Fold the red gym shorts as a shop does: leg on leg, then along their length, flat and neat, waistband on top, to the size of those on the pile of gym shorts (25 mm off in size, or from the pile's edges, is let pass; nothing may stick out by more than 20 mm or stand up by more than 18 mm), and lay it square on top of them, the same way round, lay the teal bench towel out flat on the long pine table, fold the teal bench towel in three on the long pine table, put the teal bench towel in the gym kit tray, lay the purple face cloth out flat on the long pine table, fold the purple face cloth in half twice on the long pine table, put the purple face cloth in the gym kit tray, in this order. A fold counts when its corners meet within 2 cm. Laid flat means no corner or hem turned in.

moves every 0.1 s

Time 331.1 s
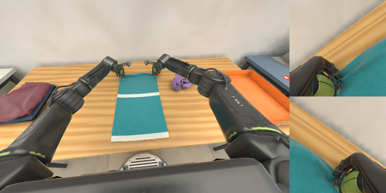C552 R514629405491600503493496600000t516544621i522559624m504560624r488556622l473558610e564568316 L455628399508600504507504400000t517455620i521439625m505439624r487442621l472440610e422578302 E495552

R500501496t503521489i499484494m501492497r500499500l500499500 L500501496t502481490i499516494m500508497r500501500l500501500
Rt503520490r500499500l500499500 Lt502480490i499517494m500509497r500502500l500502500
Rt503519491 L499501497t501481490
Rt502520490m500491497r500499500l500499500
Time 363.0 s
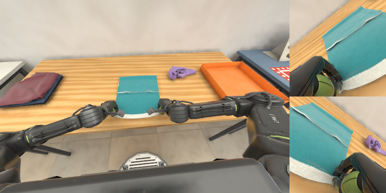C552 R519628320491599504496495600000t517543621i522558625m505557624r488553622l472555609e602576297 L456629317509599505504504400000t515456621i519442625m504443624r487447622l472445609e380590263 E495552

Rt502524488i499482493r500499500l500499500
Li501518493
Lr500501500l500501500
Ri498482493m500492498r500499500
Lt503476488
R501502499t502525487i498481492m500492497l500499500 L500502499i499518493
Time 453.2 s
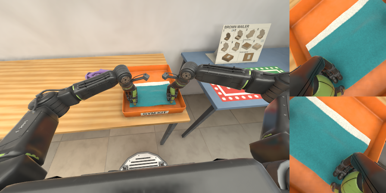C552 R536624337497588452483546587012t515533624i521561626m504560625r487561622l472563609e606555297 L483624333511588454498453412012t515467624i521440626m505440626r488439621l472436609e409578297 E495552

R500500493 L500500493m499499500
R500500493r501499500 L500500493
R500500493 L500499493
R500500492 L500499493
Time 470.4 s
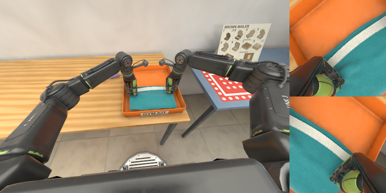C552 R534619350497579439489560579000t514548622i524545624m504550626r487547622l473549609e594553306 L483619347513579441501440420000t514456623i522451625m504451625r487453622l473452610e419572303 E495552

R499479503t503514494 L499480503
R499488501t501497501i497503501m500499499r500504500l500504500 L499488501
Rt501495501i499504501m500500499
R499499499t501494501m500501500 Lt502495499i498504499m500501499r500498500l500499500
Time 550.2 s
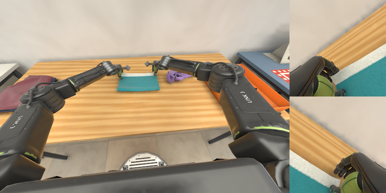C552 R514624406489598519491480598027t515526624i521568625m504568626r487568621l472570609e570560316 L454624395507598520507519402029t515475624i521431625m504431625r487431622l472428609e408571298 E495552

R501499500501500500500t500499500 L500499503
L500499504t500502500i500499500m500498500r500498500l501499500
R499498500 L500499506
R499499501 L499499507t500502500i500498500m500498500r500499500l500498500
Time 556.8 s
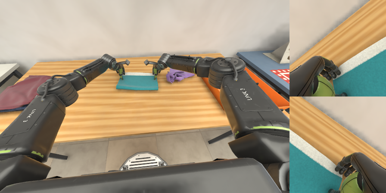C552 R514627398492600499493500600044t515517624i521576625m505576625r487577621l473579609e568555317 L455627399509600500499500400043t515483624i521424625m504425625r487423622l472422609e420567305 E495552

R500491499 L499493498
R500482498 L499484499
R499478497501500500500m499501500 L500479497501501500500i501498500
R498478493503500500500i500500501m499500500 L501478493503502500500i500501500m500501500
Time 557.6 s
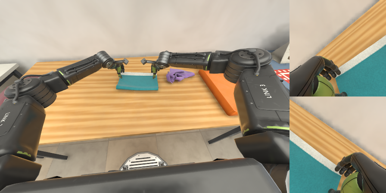C552 R510614386492599509494491599044t515517624i521576626m504576625r487577621l473579609e576547314 L457614387508599509492509401044t515482624i521423626m504423625r487423622l472422609e405563299 E495552

R492494461505500499500e512491495 L506494461505505500500e471498483
R496499466503500500500e510497496 L504499467504504500500e478502485
R499508472501500500500 L503508473e486506489
R501515477 L502515478
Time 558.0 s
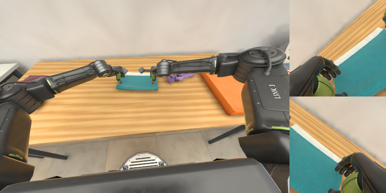C552 R508615373492599514494486599044t515517624i521576626m504576625r487577621l473579609e582545313 L459616374509599513488514402044t515483624i521424626m504424625r487423622l472422609e395563292 E495552

R501520480 L502518482
R502518484 L501518485
R501511490 L501510490
hold
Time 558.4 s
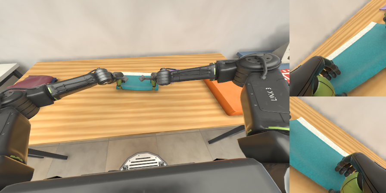C552 R509622367492599513494486599044t515517624i521576626m504576625r487577621l473579609e583549312 L459622369509599513488514402044t515483624i521424626m504424625r487423622l472422609e392567289 E495552

hold
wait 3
L500499500
hold
hold
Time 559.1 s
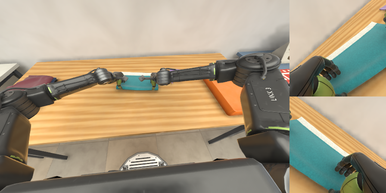C552 R509622367492599513494486599044t515517624i521576626m504576625r487577621l473579609e583549312 L459622369509599512488513402044t515483624i521424626m504424625r487423622l472422609e392567289 E495552

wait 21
R501502499 L501502499
R501505499 L501504499
R500507499 L500507499
R500508500 L500508498
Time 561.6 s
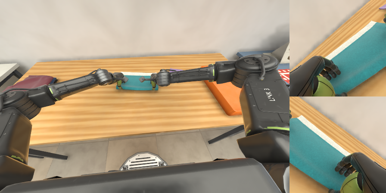C552 R509624367492599513494486599044t515517624i521576626m504576625r487577621l473579609e583550312 L459624369509599513487514402044t515483624i521424626m504424625r487423622l472422609e393568289 E495552

R500508500 L500509498
R500508499 L500508499
R500507499 L500507499
R501506500 L500506499
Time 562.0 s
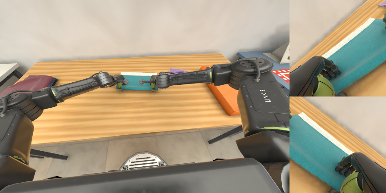C552 R509628367492599513493486599044t515517624i521576626m504576625r487577621l473579609e582553312 L459628369509599513488514402044t515483624i521424626m504424625r487423622l472422609e393570289 E495552

hold
hold
hold
R500502499500500500500t500501500i500499500r500496500l500496500 L500502499500500500500t500499500i500501500r500504500l500504500
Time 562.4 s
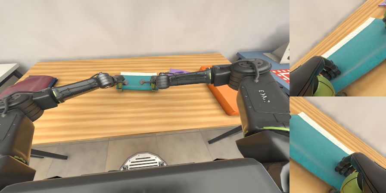C552 R509628368492599514493486599044t515517624i521576626m504576625r487576621l473579609e582554313 L459628369509599513488514402044t515483624i521424626m504424625r487423622l472422609e393571289 E495552

R500502500501500500500t500506500i500497500m500499500r500494500l500494500e498498501 L500502500501500500500t500494500i500503500m500501500r500506500l500506500
Rt500504500m500497500r500497500l500497500e498498501 L500502500501500500500t501488498i500507499m500503499
R500503500501500500500t500506499i500497499m500499500r500495500l500496500 L500503500501500500500t501487498i500507499m500503500r500505500e501500501
R500502500t501512498i500493499m500496500r500495500l500496500 Lt501483496i500510498m500506499r500504500l501503500
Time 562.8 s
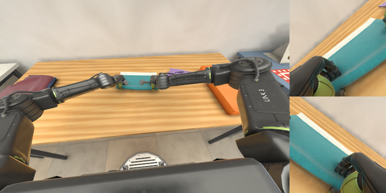C552 R509628369492598516494484598036t515522624i521573625m504573625r487572621l473573609e582553313 L459628370509598515487517402029t516472623i521428625m504427624r487429622l472428609e393571289 E495552

R501502500501500500500t501519495i500489498m500495499 L500502500501500500500t501486496i500510498m500506499r500504500
Rt501517496m500495499 Lt501488497i500510498m500506499r500505500l500504500
R501502499501500500500t501512496i500490498m500495499r500496500l500497500 L500502499501500500500i500508499m500505500r500505500l500504500
Rt500508498m500495499r500496500l500496500 L500502499t500496499m500505500l500504500
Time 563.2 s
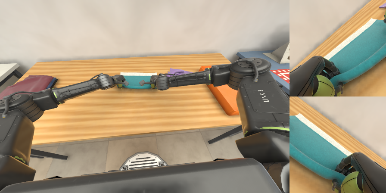C552 R509628369492598518493481598012t517540620i521564624m504568624r487567622l473569609e582553313 L459628371509598518487519403010t517460620i521436624m504433624r487434622l472432609e393571289 E495552

R501502500i500493499m500495500r500496500l500496500 L500502500500499500500t500496499i500507499m500505500r500504500l500504500
R500502499501500500500r500496500l500497500 L500502500500499500500t500495499i500507498r500504500l500503500
R500502499t500505499i500493499m500495500r500496500l500497500 L500502499501500500500m500504499r500504500l500503500
R501503499501500500500t500506498i500493498r500496500l500497500 L500502499t500494498i499507498m500504499l500503500
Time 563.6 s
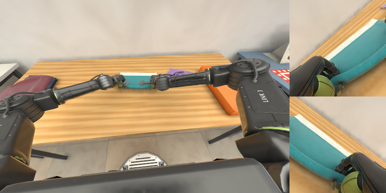C552 R508628370491598520493480598009t517540620i521562624m504565624r487564622l473565609e582554313 L459628371509598519487520403007t517459620i521438624m504436624r487437622l472436609e393572289 E495552

R501503500t500507498i500492498m500495499 L500502500501500500500t500494498r500503500
R501503500501500500500r500497500l500498500 Lt500493498i499508498
Rt500508498 L500503500501500500500m500503499
R501503500i499492498m501496499r500497500l500498500 Lm500503500r500502500l500501500
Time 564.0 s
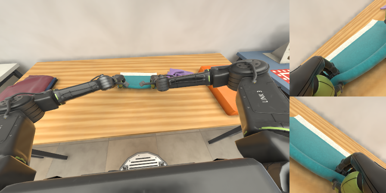C552 R508628371491597522493478597008t517540621i521562624m504564624r487562622l473562609e582554313 L460628372509597521487522403006t517459621i520438624m504437624r487439622l472438609e393572289 E495552

R501503500501501500500 L500502500501500499500t500492498i500508498m500504500
R501503500t500509497m500496499 L500502501r500502500l500501500
R501503500501500500500i500491497m500496499r500498499l500499500 L500503501501499500500i500509498m500504499r500502499l500501500
L500503501t500491497i500510497m500504499r500503500l500502500
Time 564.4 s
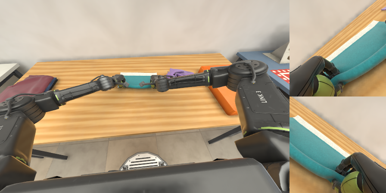C552 R508628371491597524494476597007t517540621i521561625m504562624r487560622l472561609e582555313 L460628373510597523488524404006t517459621i521438625m504438624r487441622l472439609e393573289 E495552

R501503500501500500500r500498500l500499500 L500502501501500500500m500504499
Rm500496499 Li500510497m500504499
R501502500501500500500 L499503499501500500500t500490497
Lm500504499l500501500
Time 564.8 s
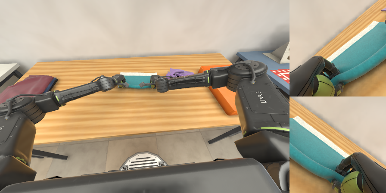C552 R508628372491596525494474596007t517540621i521561625m504562624r487558622l472560609e582556313 L460628373510596525487526404005t517459621i521438625m504439625r487442622l472441609e393574289 E495552

Rt500510496i500491497l500499500 Lt500490496r500502499
Rr500499500 Lt500489496i499511496m500505498l500501500
hold
Rt499510497
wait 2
R501495500499500500500t499511496i499490497m500496499 L499495500499499500500
R501488501498500500500r500498500 L500488501498499500500
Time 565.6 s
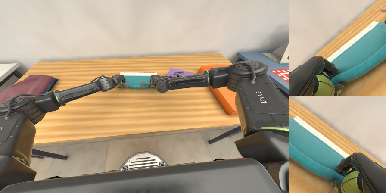C552 R508627371491596525493474596006t518540622i521561625m504562624r487558622l472559609e582555313 L460627373510596525488526404005t517459622i520438625m503439625r487442622l472442609e393574288 E495552

R500481501497500500500 L500481502497499500500l500501500
R500476501497500500500i500490497m501495499l500499500 L501476502497500500500i500512496
R500473502497499500500e501480499 L501473502497500500500
R500473504497499500500e499479500 L501472502496499500500e502479507
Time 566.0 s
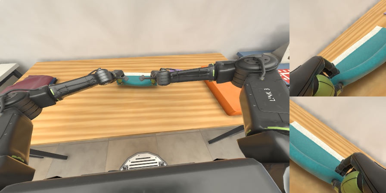C552 R509618372491597521493479597006t518540622i521560625m504560625r487557622l472558609e583549312 L460619373510597520488521403005t517459622i521438625m503439625r487443622l472443609e393568290 E495552

R500471506496499500500t499512495i499490497r500499499l500499500 L501471505496499501500
R500470508496499500500 L501470507496499501500
R500469509496499500500t499513495m500496498 L501469508496499500500
R501469509495499499500i500490497r500499500 L501468507496499500500
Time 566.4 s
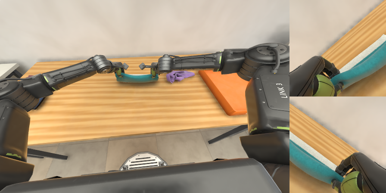C552 R509607375491599515492485598005t518540622i520560625m504560625r487556621l472558609e583541311 L460607376509599514490515402005t517459622i521439625m503439625r487443622l472443609e395560293 E495552

R501468508495498499500e496480498 L502467505495499500500
R503467506496498500500 L504467503496498501500
R506467504497498500500i500490497m500496499l500499500 L506467501496498501500
R509468503497498500500 L510467499496498500500
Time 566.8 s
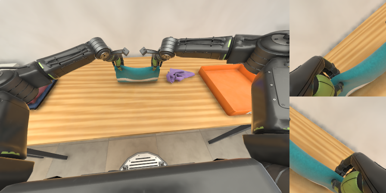C552 R510593378492599508489491599005t518539622i521560625m504560625r487556622l472557609e583533310 L461593378508599508492509401005t517459622i521439625m503439625r487443621l472443609e399552296 E495552

R511468502497498500500 L512468498497498500500e514480508
R513469501497498500500t499514495i499490496m500495498r500499500 L514470498497498500500m501505498r500501500
R514472500497498500500 L514472497497498500500
R514474500497498500500e505490494 L514474496498498500500
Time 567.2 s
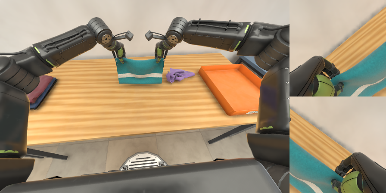C552 R515581379492600503486496599005t518539623i520559625m504559625r487555622l472557609e586529307 L467581377508600503495504400005t517459622i521439625m504440625r487444622l472443609e405544299 E495552

R514477498498498499500 L515477495499498500500
R515478496498498499500 L516479493498498500500
R516481494 L516481492
R516483493499499500500 L516483491499499500500
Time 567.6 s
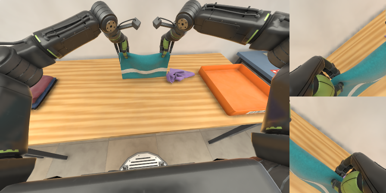C552 R522572378493600500483499599005t518539623i520559625m504559625r487555622l472557609e589526304 L474572375507600501498501400005t517459622i521439625m504440625r487444622l472443609e411539301 E495552

R515485493499499500500 L514486491499499500500
R512487494499498500500 L512488492499499500500
R507492496 L507492495
hold
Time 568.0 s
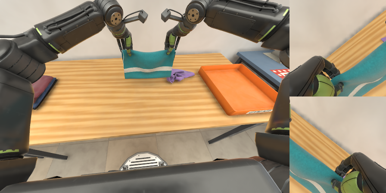C552 R527567376493600499481500598005t518539623i520559625m504559625r487555622l472557609e593525301 L479567372507600500499500400005t517459622i521439625m504440625r487444622l472443609e414536302 E495552

hold
hold
hold
hold
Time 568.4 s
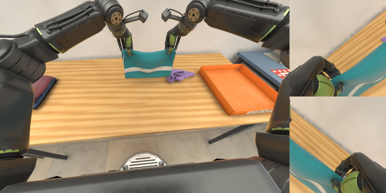C552 R527567376493600499481500598005t518539623i520559625m504559625r487555622l472557609e593525301 L479567372507600500499500400005t517459622i521439625m504440625r487444622l472443609e414536302 E495552

L499499498
L498499498
hold
hold
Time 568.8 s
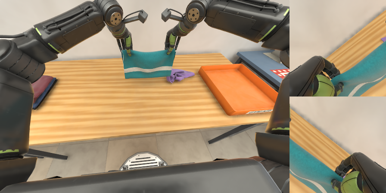C552 R527567376493600499481500598005t518539623i520559625m504559625r487555622l472557609e593525301 L478567372507600500499500400005t517459622i521439625m504440625r487444622l472443609e414536302 E495552

hold
hold
hold
hold
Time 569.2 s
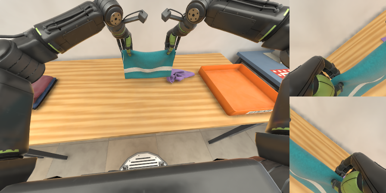C552 R527567376493600499481500598005t518539623i520559625m504559625r487555622l472557609e593525301 L478567372507600500499500400005t517459622i521439625m504440625r487444622l472443609e414536302 E495552

hold
hold
hold
hold
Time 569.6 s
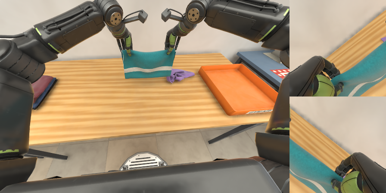C552 R527567376493600499481500598005t518539623i520559625m504559625r487555622l472557609e593525301 L478567372507600500499500400005t517459622i521439625m504440625r487444622l472443609e414536302 E495552

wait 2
B500498500
B499493500
B499486500
B498480500
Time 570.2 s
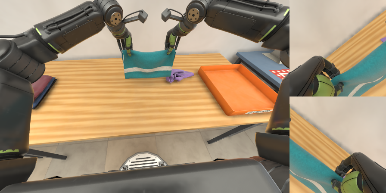C552 R527567376493600499481500598005t518539623i520559625m504559625r487555622l472557609e595525301 L479567372508600500499500400005t517459622i521439625m504440625r487444622l472443609e415536302 E495552

B498474500
B498468500
B497463500
B496458500
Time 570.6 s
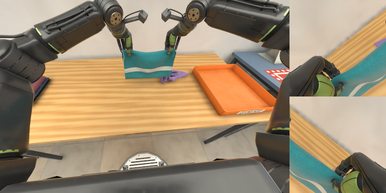C552 R527567376493600499481500598005t518539623i520559625m504559625r487555622l472557609e594525301 L479567372507600500499500400005t517459622i521439625m504440625r487444622l472443609e414536302 E495552

B496453500
B496448500
B496445500
B496442500
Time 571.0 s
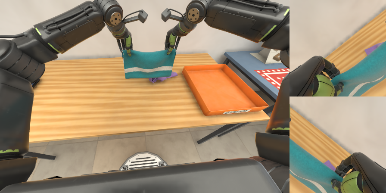C552 R527567376493600499481500598005t518539623i520559625m504559625r487555622l472557609e594525301 L478567372507600500499500400005t517459622i521439625m504440625r487444622l472443609e414536302 E495552

B495439500
B495437501
B495435500
B495434500
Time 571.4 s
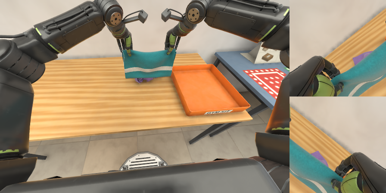C552 R527567376493600499481500598005t518539623i520559625m504559625r487555622l472557609e593525301 L478567372507600500499500400005t517459622i521439625m504440625r487444622l472443609e414536302 E495552

B495433500
B495434500
B495435500
B495436500
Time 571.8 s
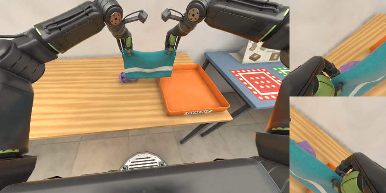C552 R527567376493600499481500598005t518539623i520559625m504559625r487555622l472557609e593525301 L478567372507600500499500400005t517459622i521439625m504440625r487444622l472443609e413536302 E495552

B495437500
B495440500
B495443501
B496446500
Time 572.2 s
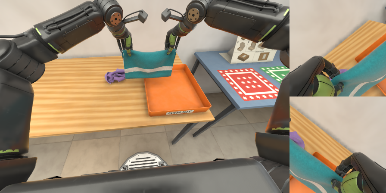C552 R527567376493600499481500598005t518539623i520559625m504559625r487555622l472557609e593525301 L478567372507600500499500400005t517459622i521439625m504440625r487444622l472443609e413536302 E495552

B496450500
B497455500
B497460501
B497465500
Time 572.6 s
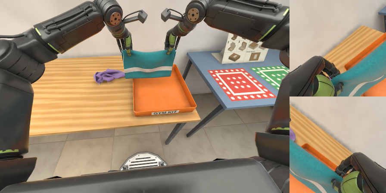C552 R527567376493600499481500598005t518539623i520559625m504559625r487555622l472557609e592525301 L478567372507600500499500400005t517459622i521439625m504440625r487444622l472443609e413536302 E495552

B497471500
B498477500
B499482500
B499488500
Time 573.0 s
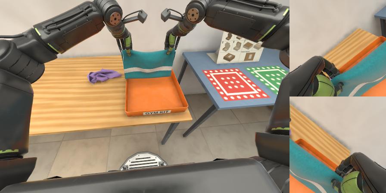C552 R527567376493600499481500598005t518539623i520559625m504559625r487555622l472557609e592525301 L478567372507600500499500400005t517459622i521439625m504440625r487444622l472443609e413537302 E495552

R499499499
hold
hold
hold
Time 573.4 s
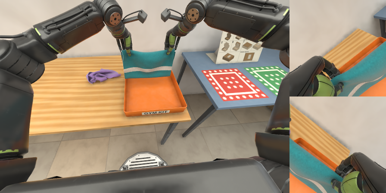C552 R527567376493600499481500598005t518539623i520559625m504559625r487555622l472557609e593525301 L478567372507600500499500400005t517459622i521439625m504440625r487444622l472443609e413537302 E495552

hold
hold
hold
hold
